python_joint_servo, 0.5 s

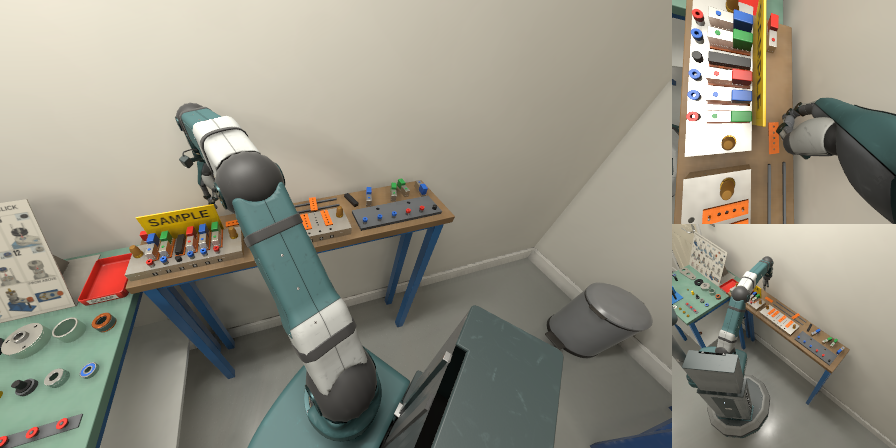R joints 17 38 61 75 -30, 611 -177 117, -51 -15 -85, 83 16 -53, 0, tips 33 78 95, 29 109 121, 5 41 64. Torso joints 544. Base. Head -53 44. Camera -11 107 600, 43 -57 -69, -80 -60 0
arm.servo_j([0.304, 0.658, 1.070, 1.316, -0.521])
arm.gripper.move(0.000)
arm.move_thumb(0.033, 0.078, 0.095)
arm.move_index(0.029, 0.109, 0.121)
arm.move_middle(0.005, 0.041, 0.064)
torso.move(0.544)
base.move(0.000, 0.000, 0.000)
head.move(-0.924, 0.768)

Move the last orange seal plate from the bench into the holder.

arm.servo_j([0.094, 0.887, 0.675, 1.377, -1.041])
arm.move_index(0.028, 0.110, 0.122)
